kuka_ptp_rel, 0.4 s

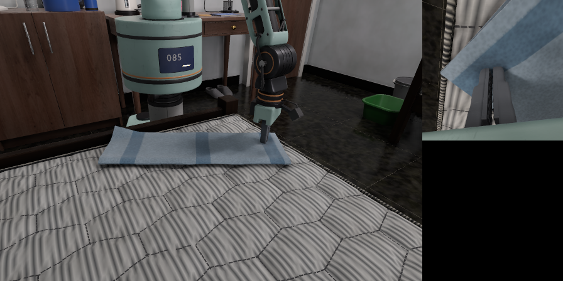R joints -1 71 3 83 -7 27 -21, 629 38 547, 0 0 -100, 50 -87 0, 3. Torso joints 29. Camera 1078 -413 914, -74 46 -50, 52 86 2

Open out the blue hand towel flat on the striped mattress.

PTP_REL {A1 0.01, A2 -0.31, A3 0.01, A4 0.25, A5 0.00, A6 0.05, A7 0.01}
GRIP(6.5)
